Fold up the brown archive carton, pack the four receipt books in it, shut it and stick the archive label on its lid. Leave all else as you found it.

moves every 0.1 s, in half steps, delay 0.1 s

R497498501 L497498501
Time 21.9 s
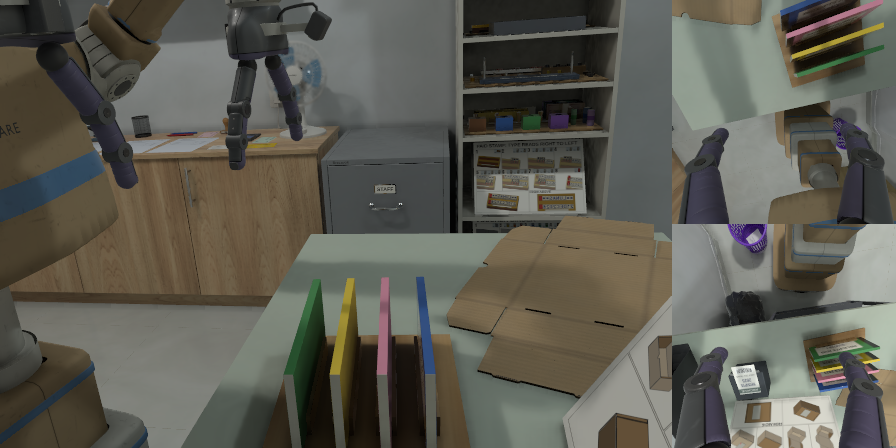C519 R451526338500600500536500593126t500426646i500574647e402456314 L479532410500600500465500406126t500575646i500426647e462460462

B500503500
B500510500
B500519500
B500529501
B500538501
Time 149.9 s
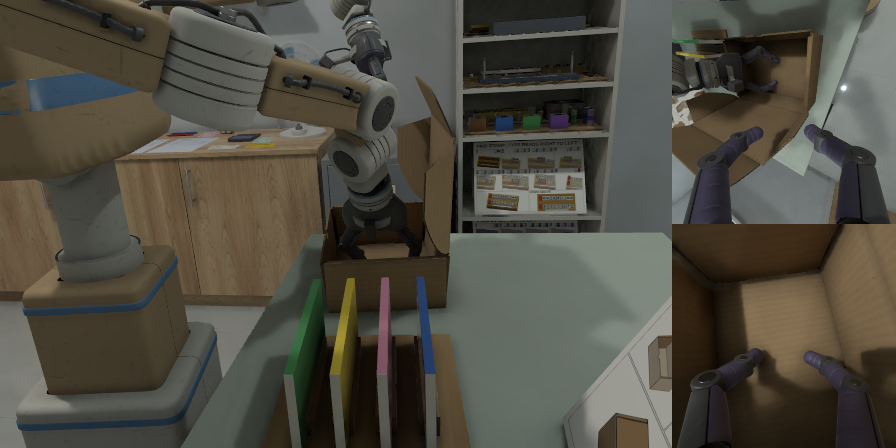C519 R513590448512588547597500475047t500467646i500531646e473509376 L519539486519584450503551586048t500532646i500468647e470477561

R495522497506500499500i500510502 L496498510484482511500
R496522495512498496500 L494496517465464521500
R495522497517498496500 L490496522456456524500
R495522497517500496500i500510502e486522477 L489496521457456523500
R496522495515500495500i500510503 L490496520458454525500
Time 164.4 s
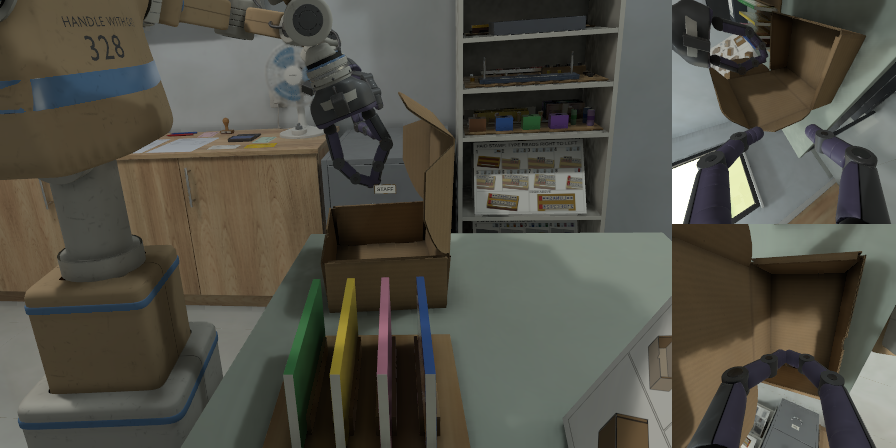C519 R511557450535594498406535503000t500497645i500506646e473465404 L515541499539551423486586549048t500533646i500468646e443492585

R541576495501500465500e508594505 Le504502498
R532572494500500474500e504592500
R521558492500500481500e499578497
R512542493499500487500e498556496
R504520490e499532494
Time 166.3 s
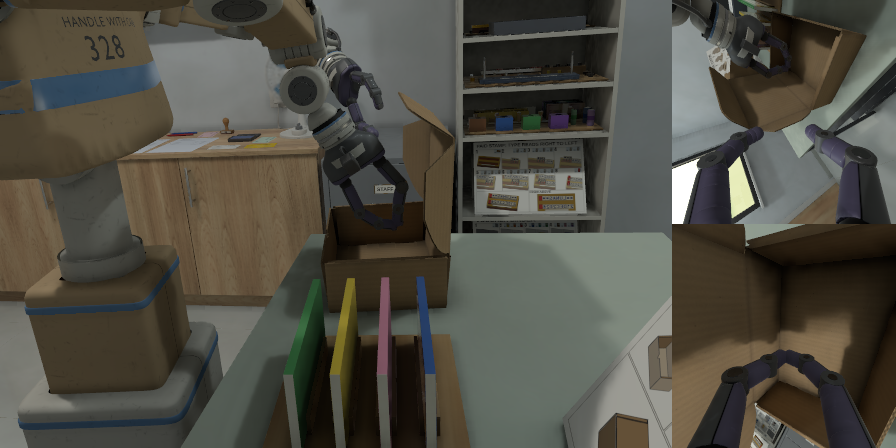C519 R516571448546589498411546503000t500496645i500506646e475484402 L515541499539550423486586549048t500533646i500468646e443492585

R442444413500500548500e508418424
R445454401501500543500i500511502e503436414
R455470396500502533500e500460407
R468488401500502519500e497486415
R476500407500502512500e494496420
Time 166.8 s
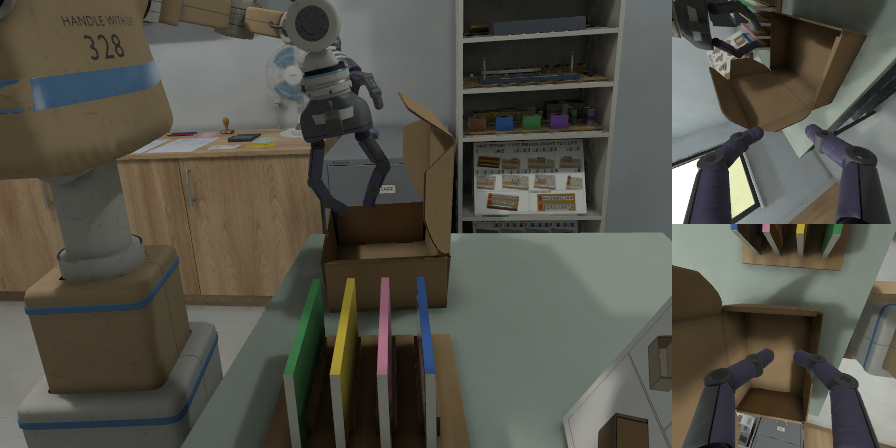C519 R502558428513599500401513504022t500480646i500519646e477467381 L515541499539550423486586549048t500533646i500468646e443492585

R480504409500504507500
R479504411500504507500
R476502411500504507500
R476500411498502506500
R476500411500502504500
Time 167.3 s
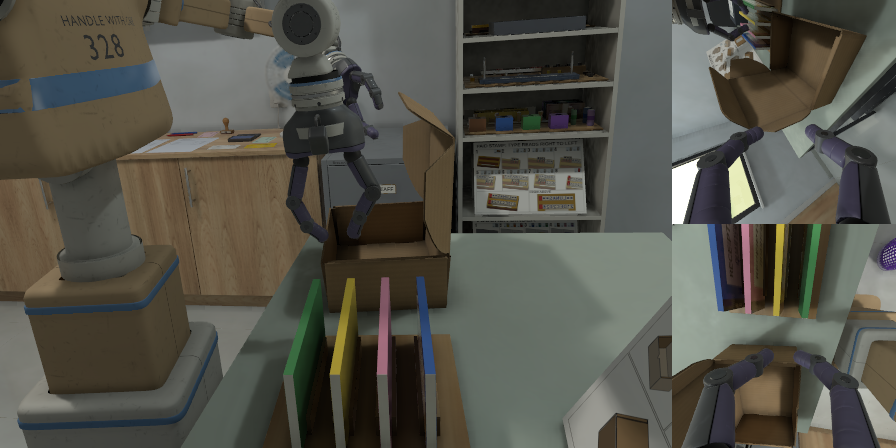C519 R496559405506600500400506507022t500480646i500519646e474467359 L515541499539551423486586549048t500533646i500468646e443492585

R475502413500504504500
R475504413500504507500
R477508409
R477508414500502504500e459500441
R485504445e475498468
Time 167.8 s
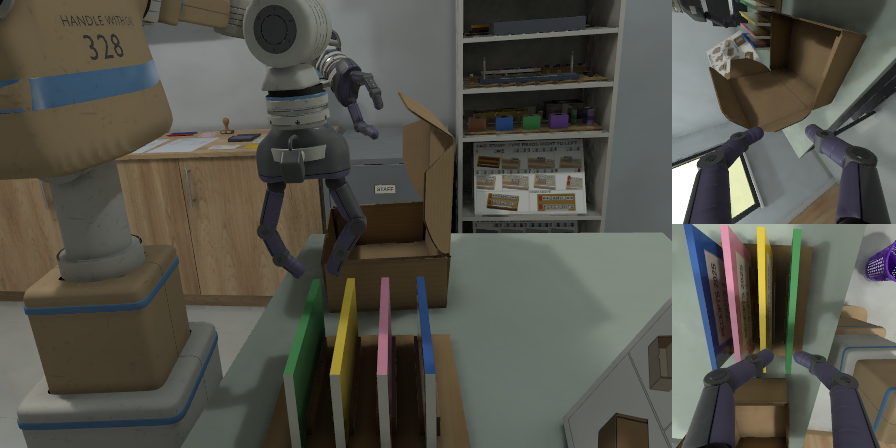C519 R490561382501600500400501509022t500480646i500519646e464468340 L515541499539551423486586549048t500533646i500468646e443492585

R494500480499502502500
hold
hold
hold
hold
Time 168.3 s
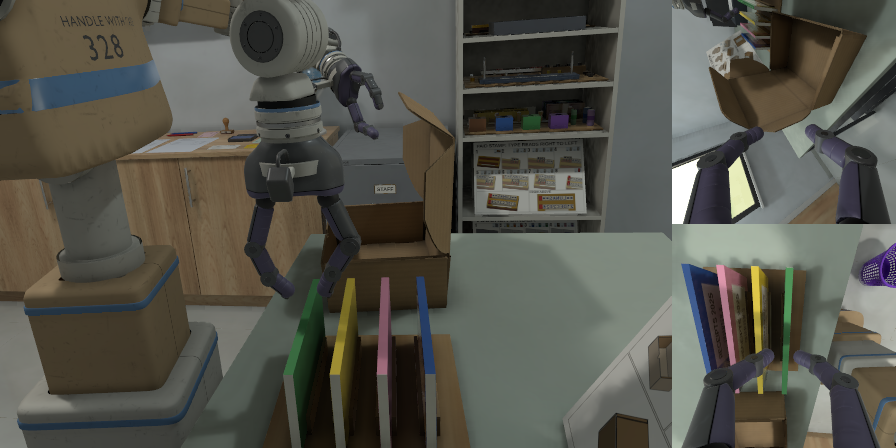C519 R489562375500600500401500510022t500480646i500519646e461468336 L515541499539551423486586549048t500533646i500468646e443492585

R497498501
hold
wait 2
R497520498
R495540497
R495546497
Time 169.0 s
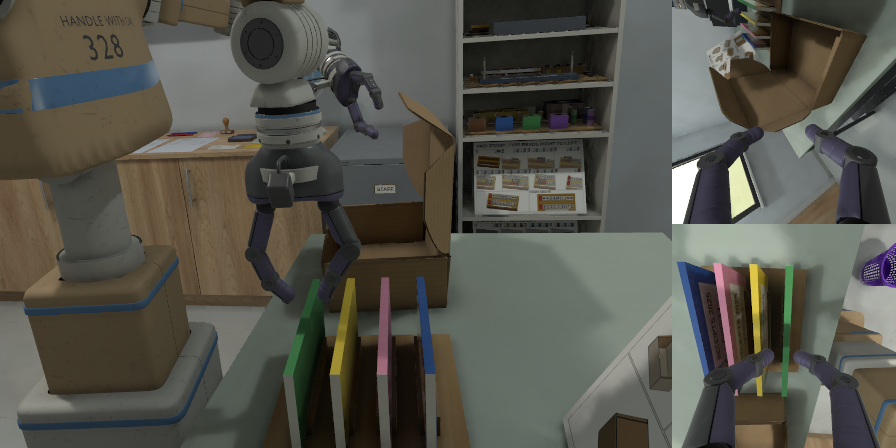C519 R488565375500600499401500511022t500480646i500519646e461469336 L515541499539551423486586549048t500533646i500468646e443492585

R497538498
R494532498
R496526500
R496514500
R498504499
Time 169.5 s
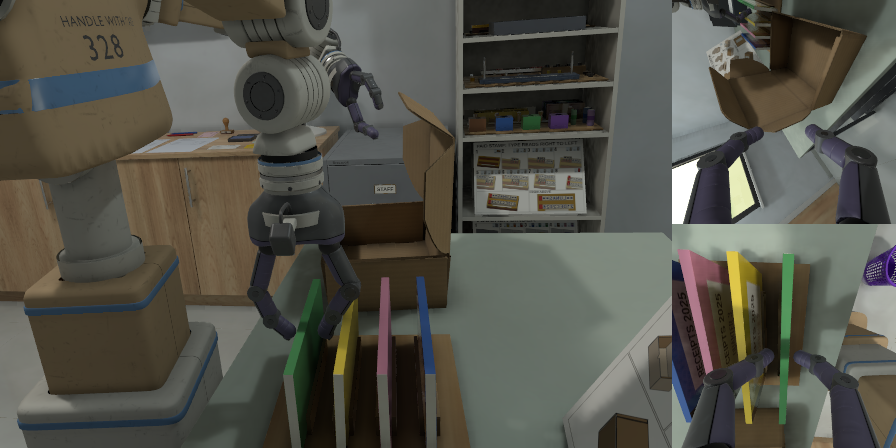C519 R488574375500600499401500511022t500480646i500519646e463475336 L515541499539551423486586549048t500533646i500468646e443492585

hold
hold
Rt500505500i500495500
hold
Rt500505500
Rt500505500i500495500
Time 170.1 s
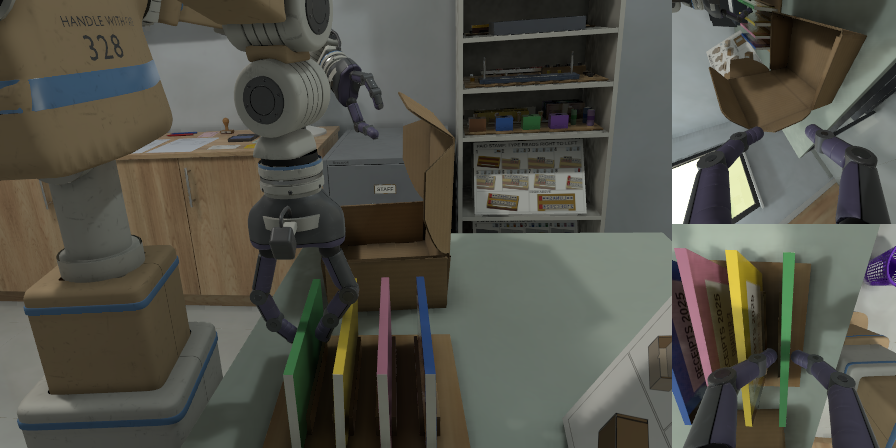C519 R488574375500600499401500511014t500484646i500515647e463476336 L515541499539551423486586549048t500533646i500468646e443492585

Rt500505500i500495500
Rt500505500i500495500
Rt500505500i500498500
Rt500511495i500482492
Rt500522486i500465478
Rt500530478i500455464
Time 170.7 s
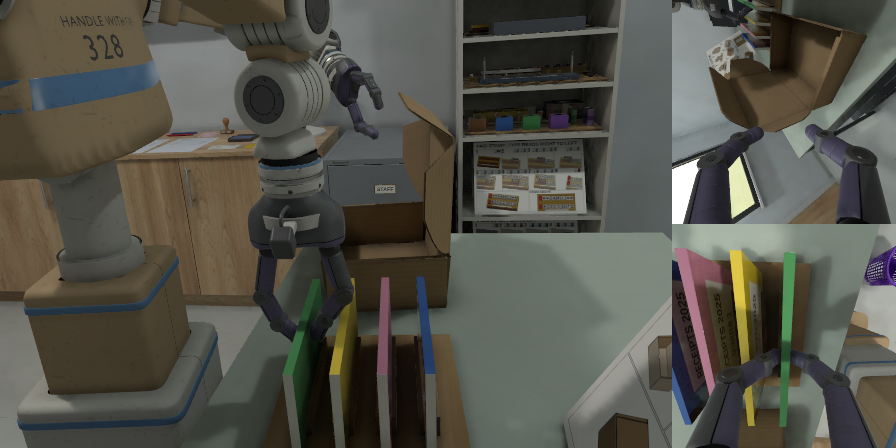C519 R488574375500600500401500511005t500490646i500512647e463476336 L515541499539551423486586549048t500533646i500468646e443492585

Ri500456465
Rt500530481i500456466
Rt500529481
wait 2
R497476501
R496452502
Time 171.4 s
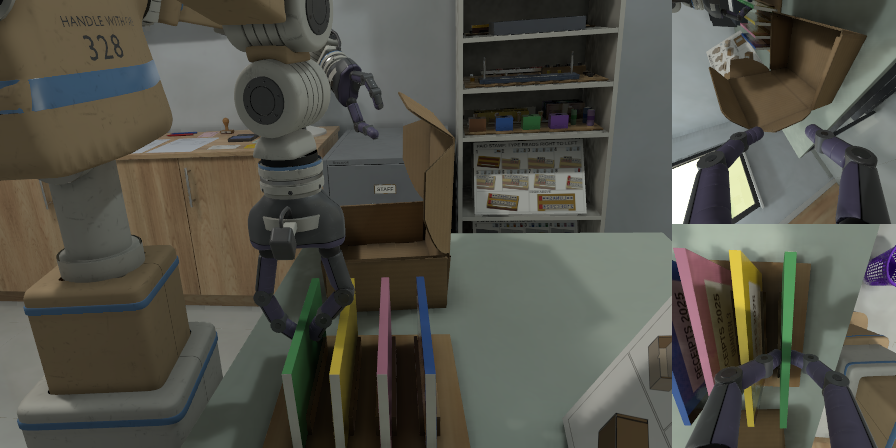C519 R488574375500600499401500511002t500492644i500510646e463476336 L515541499539551423486586549048t500533646i500468646e443492585

R497422501
R498402503
R501400517501500498500e490434508
R505418529e500432526
R504450524498498499500e506454528
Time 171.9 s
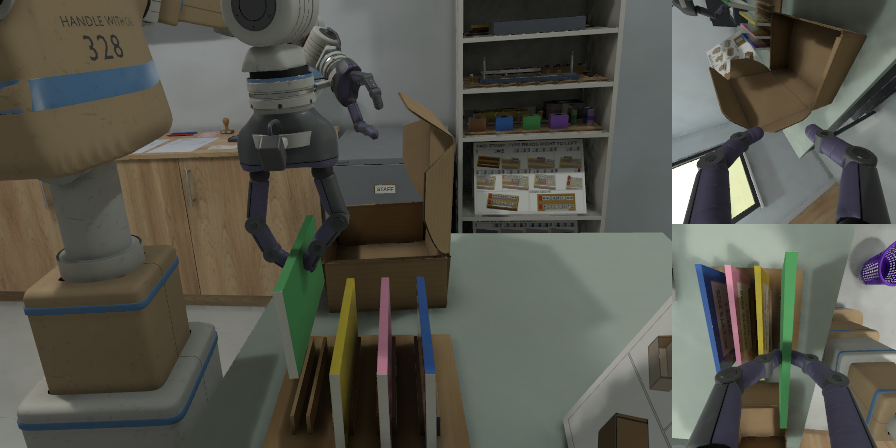C519 R488553377501600500401501510002t500492644i500510646e460465335 L515541499539551423486586549048t500533646i500468646e443492585

Re505482515
hold
hold
R512498548500498496500
R527498600501498491500
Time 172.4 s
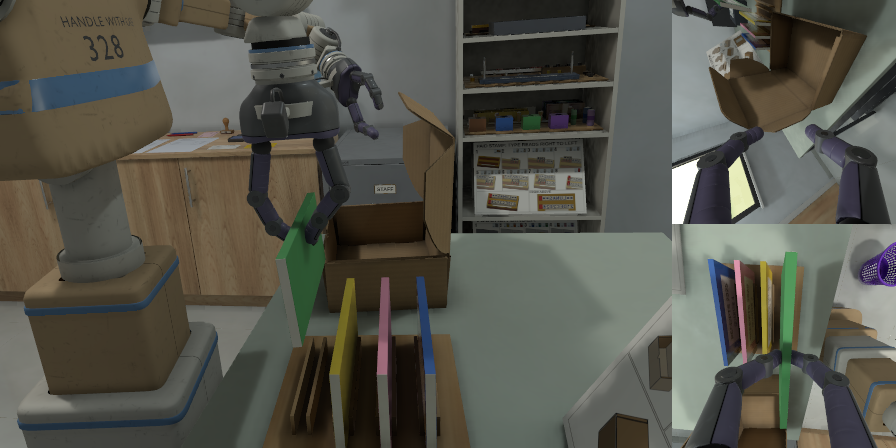C519 R489550380502600499400502510002t500492644i500510646e460459339 L515541499539551423486586550048t500533646i500468646e443492585

R534496629500498488500
R531494626499496487500
R529494623499496487500
R530496621501496487500e529500615
R529500623501496487500e519502619
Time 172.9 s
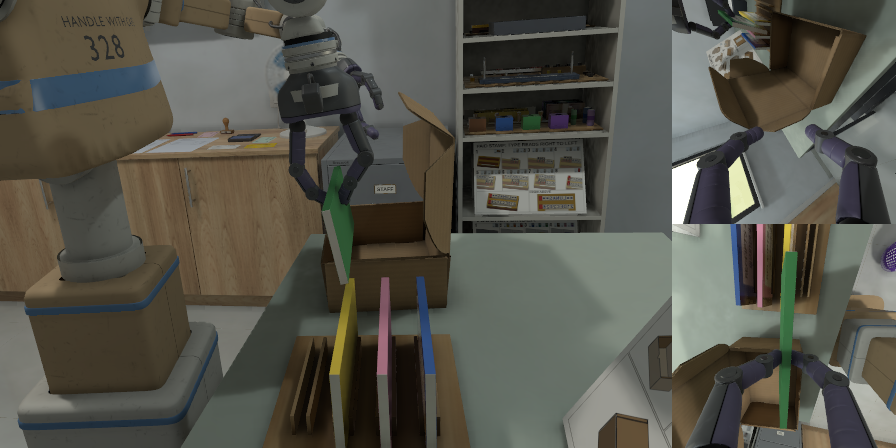C519 R498549412511599498401511507002t500492644i500510646e472458363 L515541499539551423486586549048t500533646i500468646e443492585

R527500626501496487500e509506624
R527502629500498486500
R530506621501498484500
R536526592500498474500
R543550551499498464500
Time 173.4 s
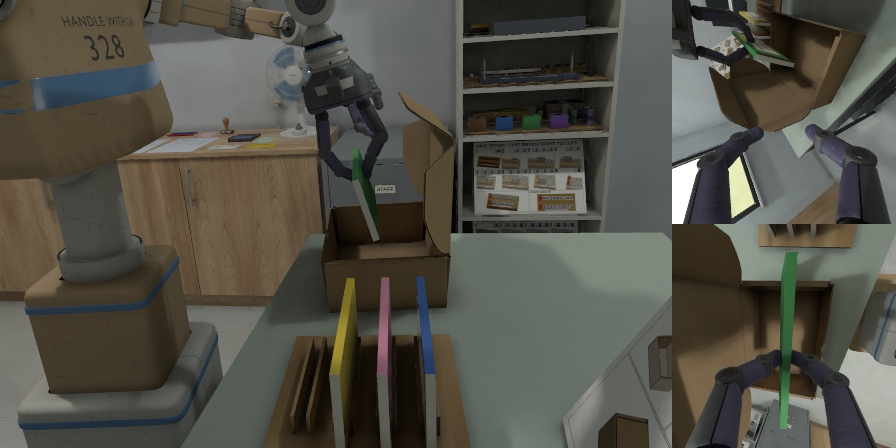C519 R506551444523597498403523504002t500492644i500510646e474461396 L515541499539551423486586549048t500533646i500468646e443492585

R548568518501498458500
R545574500501498458500t500528482i500455465e510586511
R535574494501500465500e511594502
R526570493500500474500e503594499
R517558496500500481500e499578497
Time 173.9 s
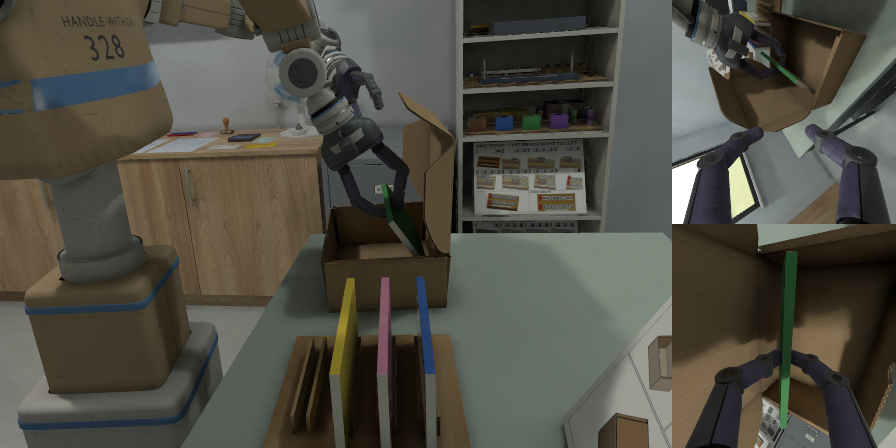C519 R518569449551586498414551503002t500492644i500510646e474478405 L515541499539551423486586550048t500533646i500468646e443492585

R510540495500500488500e497556498
R504522493e497530501
R502506494499500497500e499514497
Re499504502
hold
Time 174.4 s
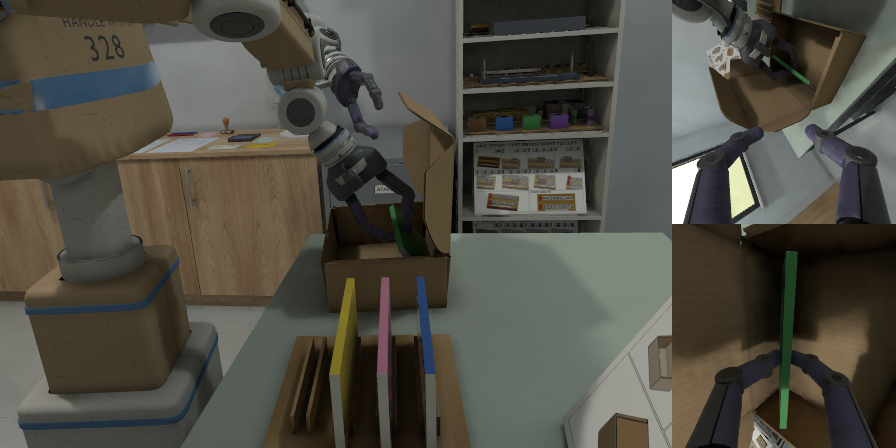C519 R520577449557582498418557503002t500492644i500510646e474490405 L515541499539551423486586549048t500533646i500468646e443492585

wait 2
R498496496
Rt500515493i500474486
Rt500501500i500499500
Rt500498500i500502500
Rt500496500i500504500
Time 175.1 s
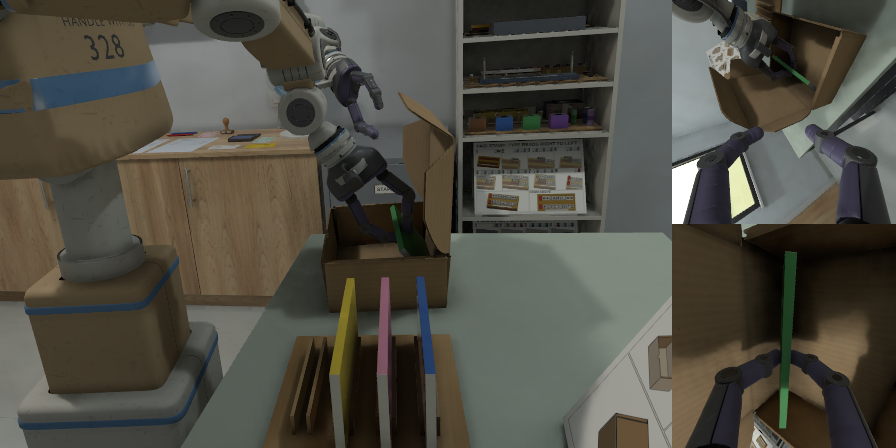C519 R520577449557582498418557503004t500491645i500511646e474490405 L515541499539551423486586549048t500533646i500468646e443492585

Rt500490499i500509499
Rt500487500i500511499
Rt500491501i500508500
Ri500505500
Rt500499501
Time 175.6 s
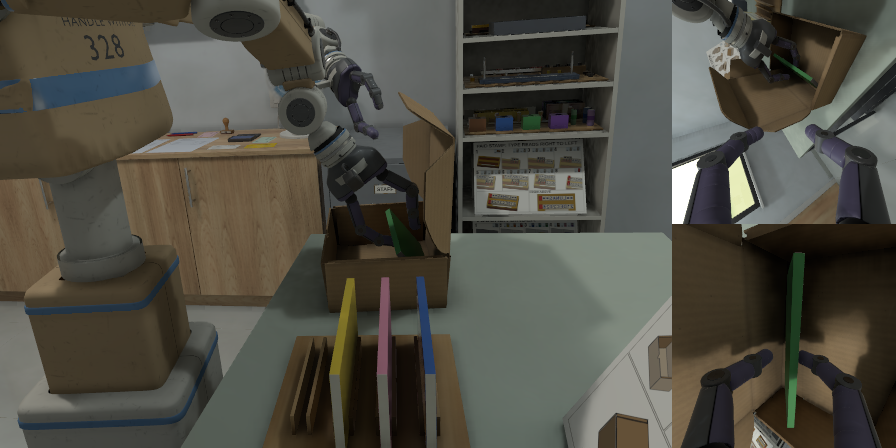C519 R520577449557582498418557503029t500478645i500523646e474490405 L515541499539551423486586549048t500533646i500468646e443492585

Ri500501500
R496502500501500503500
R492512502501500506500i500499500
R487524501500500512500
R486532500500500519500
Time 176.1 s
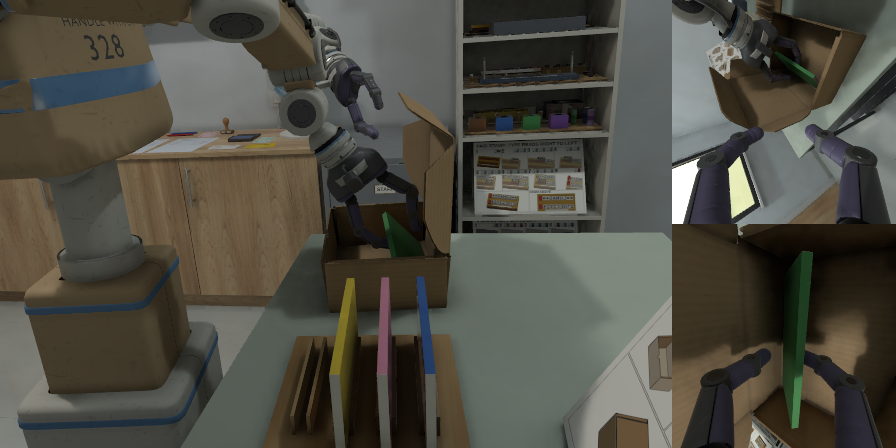C519 R520578449555583498417555503032t500477646i500525646e474490405 L515541499539551423486586549048t500533646i500468646e443492585

R482534498502500523500i500498501
R479530499502500523500
R472522499502500520500i500497500
R464512501500500514500
R461484499501500510500
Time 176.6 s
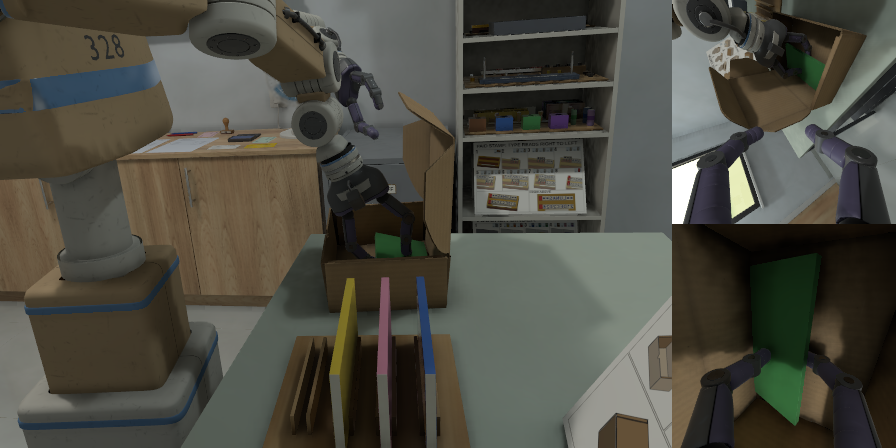C519 R515587450540592498408540503031t500477646i500524647e473495406 L515541499539551423486586549048t500533646i500468646e443492585

R463444498500500507500i500498499
R470410491501500513500i500499500
R473392478500500526500i500501500
R476400452500500533500i500501500e516416456
R475412416501502532500e512400429
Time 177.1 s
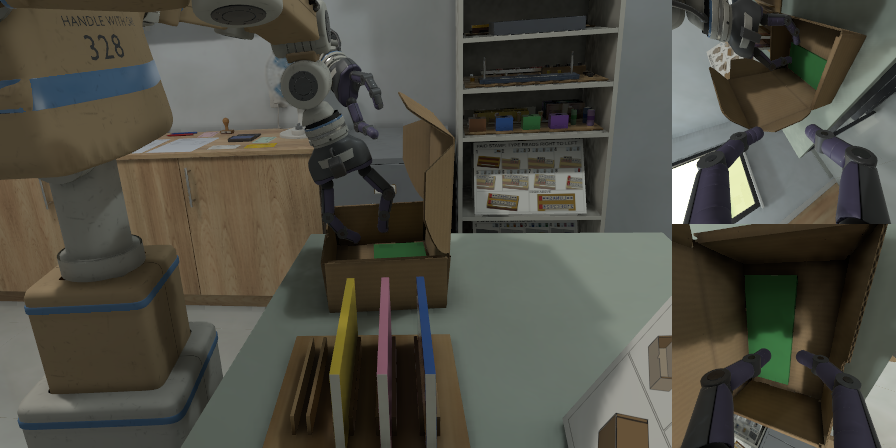C519 R507573448528596499404528503029t500477646i500522647e476485401 L515541499539550423486586549048t500533646i500468646e443492585

R475438394501502524500e508420410
R477462388500502519500e503452402
R482484394499502513500e499480409
R490494404499502509500e495494419
R493498403500504507500e490494423
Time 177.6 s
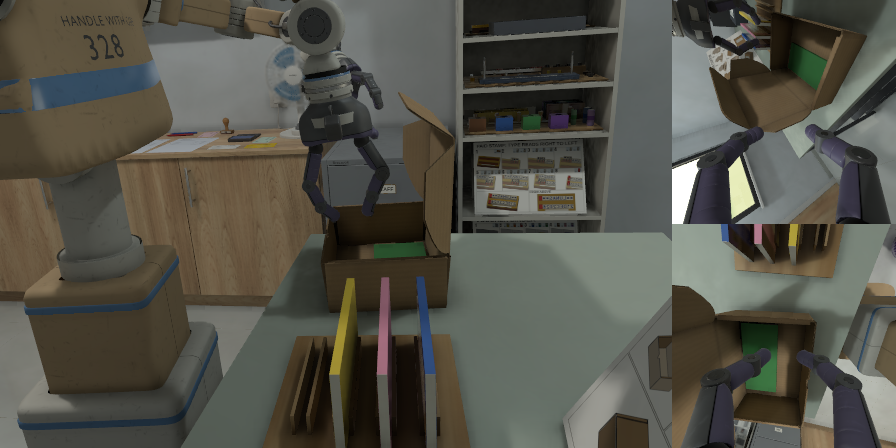C519 R501560425510600500401510505030t500477646i500523647e477469378 L515541499539551423486586549048t500533646i500468646e443492585

R493502403498504506500e486496425
R491504402498504506500
R492504398498502506500
R491502399501502506500
R490502401501504506500
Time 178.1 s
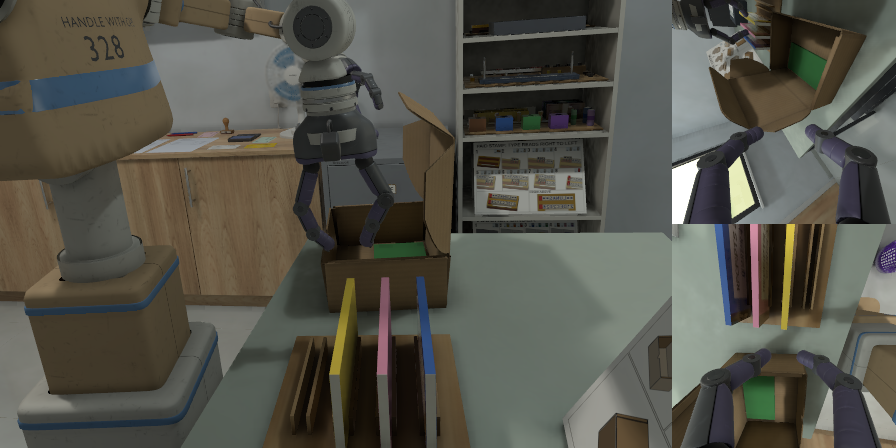C519 R499561400504600499400504507030t500477646i500523647e473468357 L515541499539551423486586549048t500533646i500468646e443492585

R490500404500504504500
R492500405500502504500
R493498425500502504500
R494498461
hold
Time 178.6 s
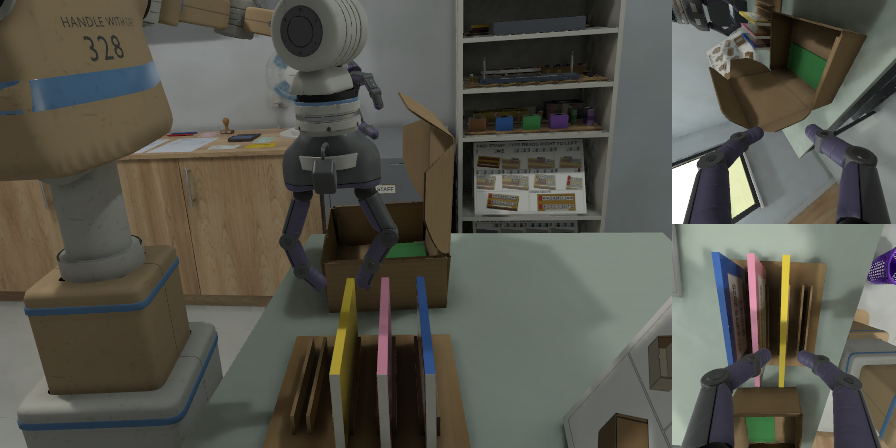C519 R497561376500600500400500510030t500477646i500523647e464469340 L515541499539551423486586549048t500533646i500468646e442492585

hold
hold
R498498499
R498502499t500501500i500499500
R497520498t500509497i500487496
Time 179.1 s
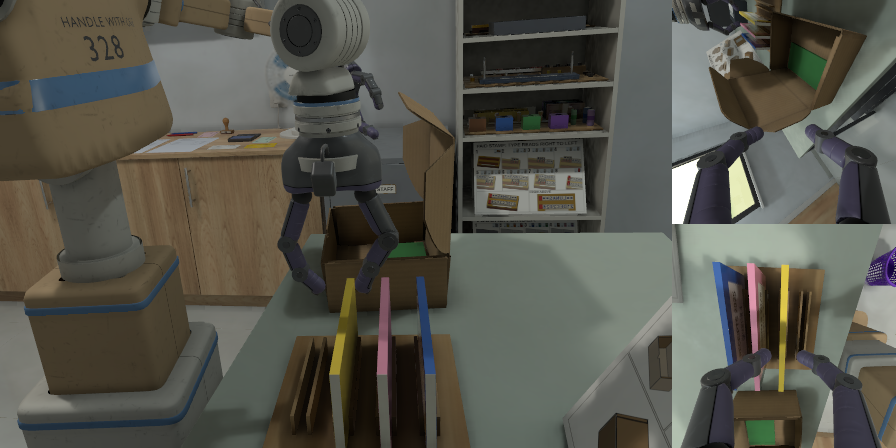C519 R497561375500600500401500510030t500477646i500523647e464469339 L515541499539551423486586549048t500533646i500468646e443492585

R497538498t500504500i500496500
R498542496t500512496i500483494
R499538497t500499501i500501501
R501534498t500497501i500504502
R498532499i500509503e508514510
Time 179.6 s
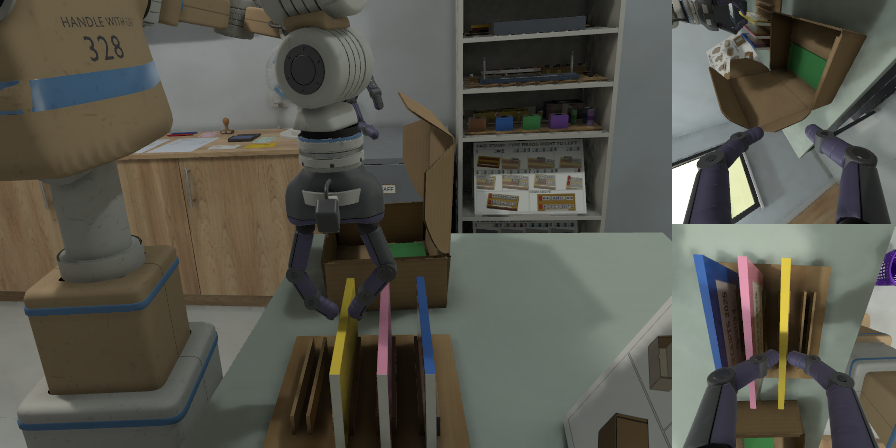C519 R497570374499600500401499510007t500487644i500510643e465474340 L515541499539551423486586550048t500533646i500468646e443492585

R498518499
hold
R497498498
hold
Rt500504500i500496500
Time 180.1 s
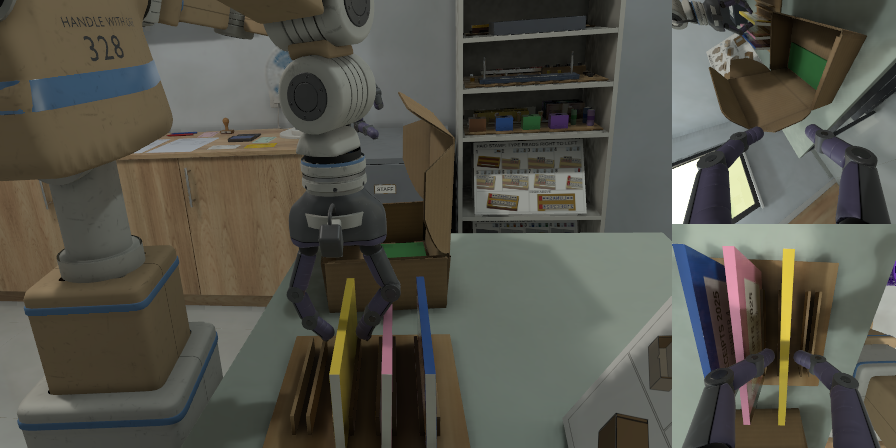C519 R498574374500600500401500510022t500481646i500519646e466476341 L515541499539551423486586549048t500533646i500468646e443492585

hold
Rt500504500i500496500
Rt500504500i500495500
Rt500504500
Rt500504500i500495500
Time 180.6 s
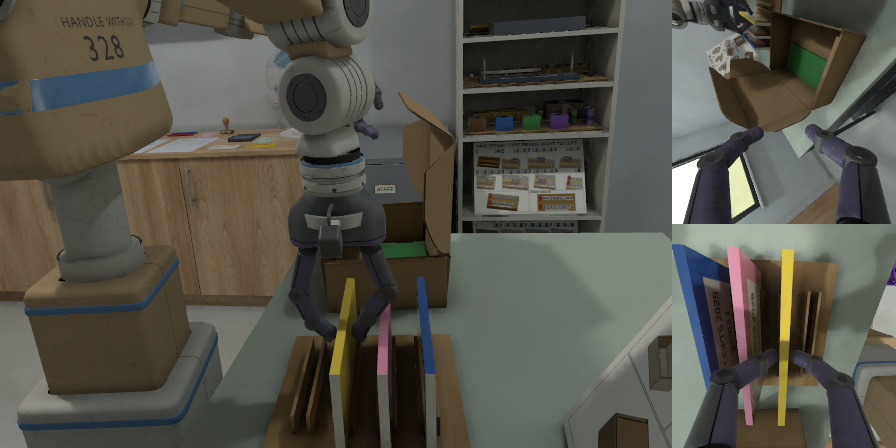C519 R498574374500600500401500510012t500486646i500515646e466476341 L515541499539551423486586549048t500533646i500468646e443492585

Rt500504500i500495500
Rt500499500i500499500
Rt500512494i500482491
Rt500524486i500466478
Rt500532479i500457467
hold
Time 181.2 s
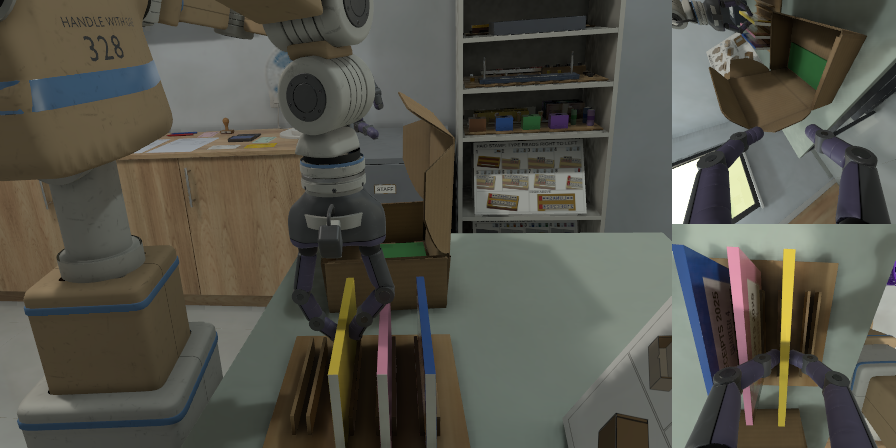C519 R498574374500600500401500510003t500490645i500510646e466476341 L515541499539551423486586549048t500533646i500468646e443492585

hold
R500476500t500529481
R502452501
R503422499
R502404501
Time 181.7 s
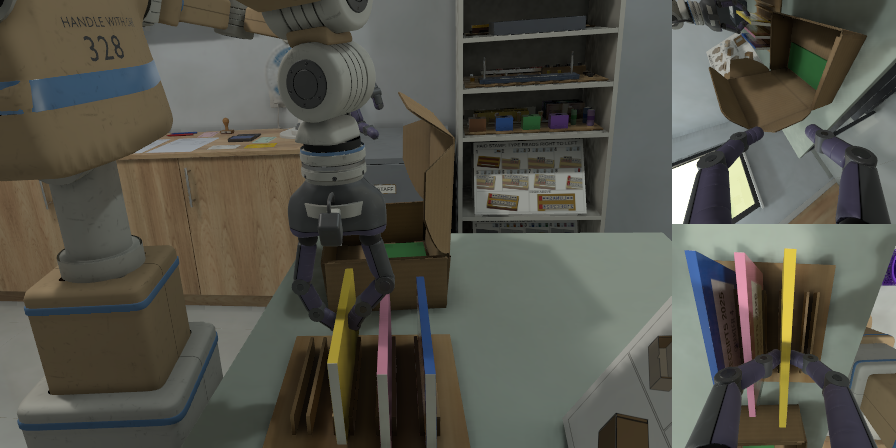C519 R498570374500600500401500510002t500491644i500510645e465473340 L515541499539551423486586549048t500533646i500468646e442492585

R500402514
R500412526499500497500e498438522
R498446522e500454522
Re502476515
hold
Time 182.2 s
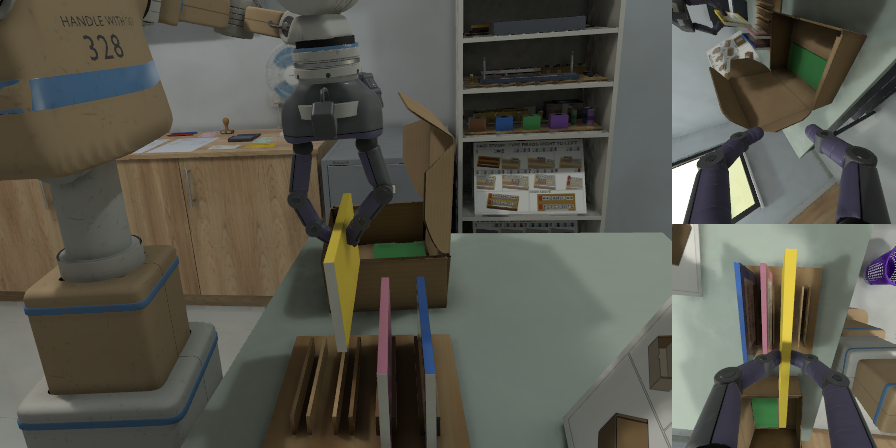C519 R499549378502600500401502510002t500491644i500510645e463460342 L515541499539550423486586549048t500533646i500468646e443492585

hold
R502496549500498496500
R505494600499498490500
R508494629498496489500
R509496634500496488500
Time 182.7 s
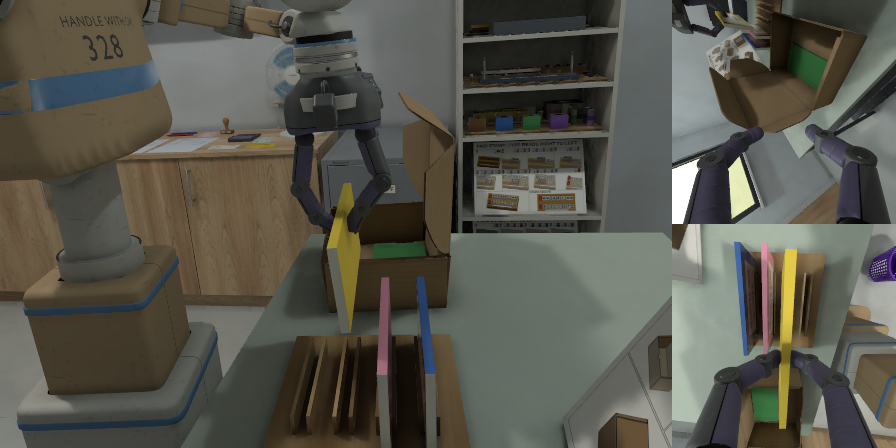C519 R500549388504600499401504509002t500491644i500510645e467459348 L515541498539551423486586550048t500533646i500468646e443492585

R512496631500496488500
R510498622500498488500
R511500623501498487500
R514504623501496487500e509508617
R517506622500496486500e499512625
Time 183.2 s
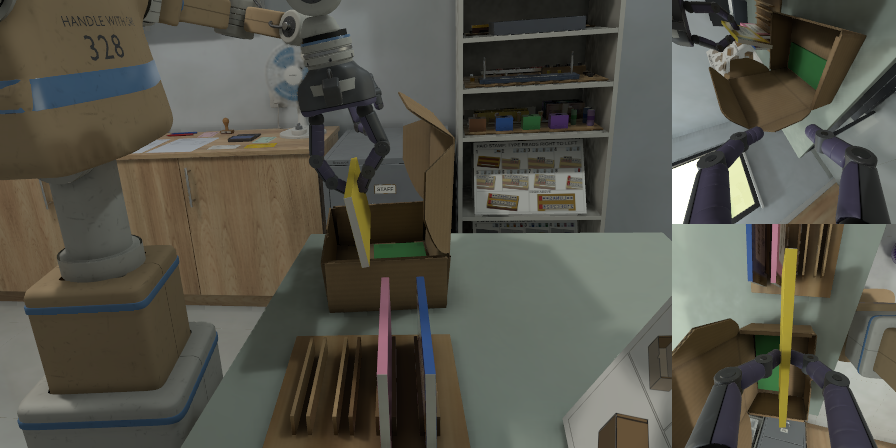C519 R503549422514599499401514507002t500491644i500510645e475460376 L515541499539551423486586549048t500533646i500468646e443492585

R520510622501496484500e490518624
R527524595499498476500
R536540559499498464500
R543558525501498458500
R544568502501500458500e505572518
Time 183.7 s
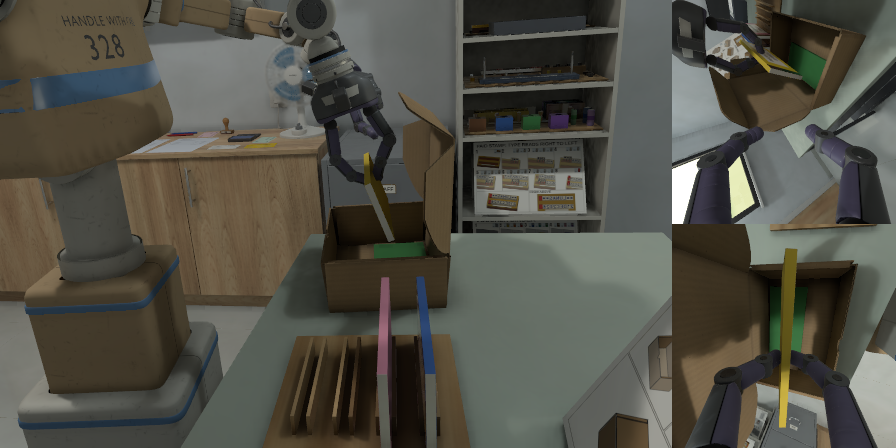C519 R511555449532595498405532504002t500491644i500510645e473465404 L515541499539551423486586549048t500533646i500468646e443492585

R538572493501500465500e508586505
R528566494500500474500e506588499
R519554493499500483500e500574500
R508540491499500490500e500556493
R502522489500500493500
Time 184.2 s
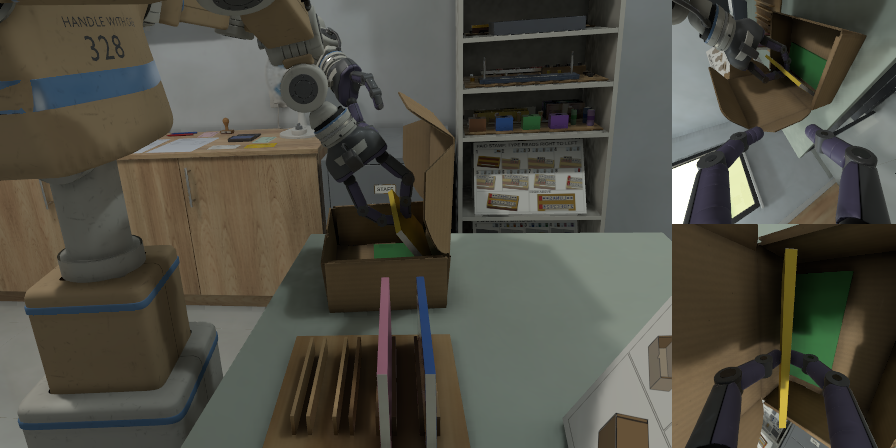C519 R520572450555584498416555504002t500491644i500510645e474484406 L515541499539551423486586549048t500533646i500468646e443492585

R500506493
hold
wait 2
R498496496
Rt500529482i500457467
R497496493
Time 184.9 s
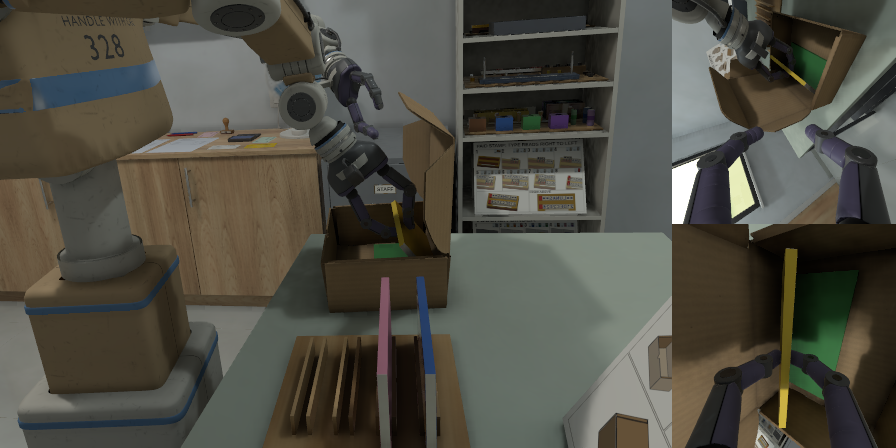C519 R521575449557582498418557503002t500491644i500510645e474488405 L515541499539551423486586549048t500533646i500468646e443492585

hold
R498496496
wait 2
Rt500515492i500475486
Rt500499500i500499500
Rt500498500i500502500
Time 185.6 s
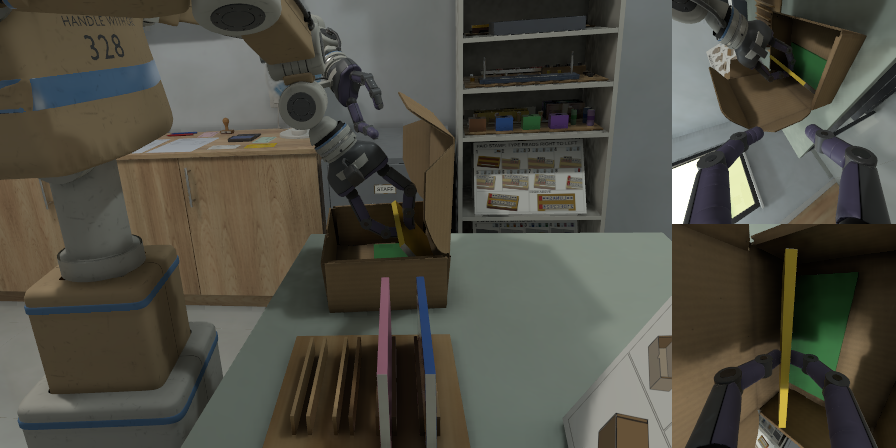C519 R521575449557582498418557503003t500491645i500510646e474488405 L515541499539551423486586549048t500533646i500468646e443492585

Rt500497500i500504500
Rt500490500i500510500
Rt500488501i500512500
Rt500491501i500511500
Ri500505500
